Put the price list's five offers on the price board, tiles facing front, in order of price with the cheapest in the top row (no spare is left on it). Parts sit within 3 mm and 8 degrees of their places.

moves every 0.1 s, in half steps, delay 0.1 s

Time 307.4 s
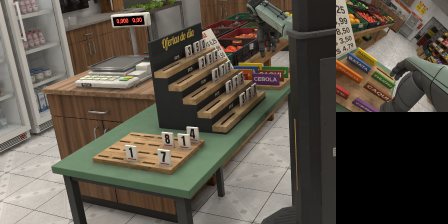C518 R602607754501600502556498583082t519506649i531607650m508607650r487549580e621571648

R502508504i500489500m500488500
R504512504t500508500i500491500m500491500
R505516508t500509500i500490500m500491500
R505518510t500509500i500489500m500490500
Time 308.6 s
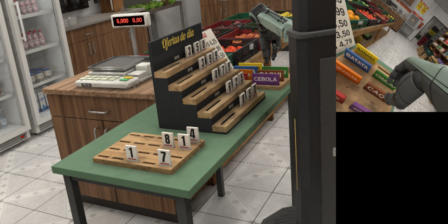C518 R605618758501600502556498583027t520533648i531578649m508580650r487548579e620571649

R502522504t500499500i500501500m501500500r500500501
R502522502t500498500i500502500
R500520500t500497501m500501501r500500502
R500518500
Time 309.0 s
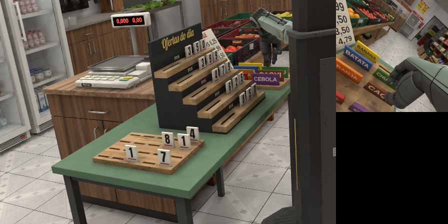C518 R606623759501600502556498583027t519533648i531579650m509579649r487548580e620571649

R500514500
R500510500
R500506500
hold
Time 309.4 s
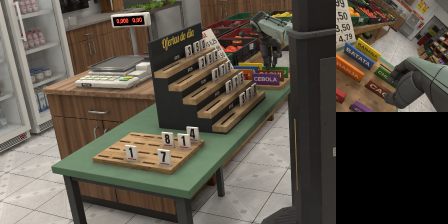C518 R606626759501600502556498583028t519532649i531580650m508579650r487548580e620571649

hold
hold
R502504500
R502508500
R500512500
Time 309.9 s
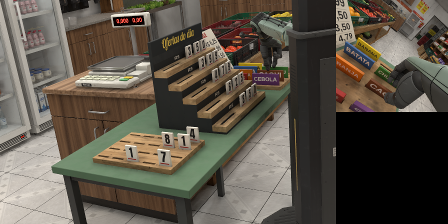C518 R606627759501600502556498583028t519532649i531580650m508579650r487548580e620571649

R500514500
R500518502502500500500
R500518502
R500514500
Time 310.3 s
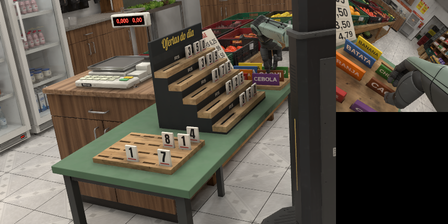C518 R606630759501600503556497583028t519533649i531580650m508579650r487548580e620571649

R500508500
R500504500
hold
hold
